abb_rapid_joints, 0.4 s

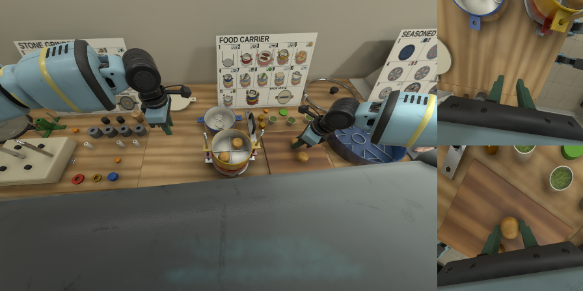R joints 110 70 -119 111 79 -52 -1, 429 -362 31, 14 13 -98, 70 -71 0, 38. L joints 111 34 -97 104 88 -83 -22, 470 133 147, 0 0 -100, -100 5 0, 27. Torso joints 456. Base. Head -6 60. Camera 149 -7 555, 49 -5 -87, -10 -99 0
T_ROB_R: MoveAbsJ [110.3,70.3,-118.8,111.2,78.7,-52.1,-1.0], vmax, fine, tool0;
T_ROB_R: g_MoveTo 38.3;
T_ROB_L: MoveAbsJ [110.6,33.5,-96.9,104.2,88.4,-83.4,-22.0], vmax, fine, tool0;
T_ROB_L: g_MoveTo 27.4;
Set_torso [456.2];
Set_base [0.0,0.0,0.0];
Set_head [-5.8,60.2];

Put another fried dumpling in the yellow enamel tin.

T_ROB_R: MoveAbsJ [112.6,72.0,-117.2,113.3,80.4,-55.7,-1.6], vmax, fine, tool0;
T_ROB_R: g_MoveTo 36.7;
Set_base [0.0,0.2,0.0];
Set_head [-5.7,60.2];
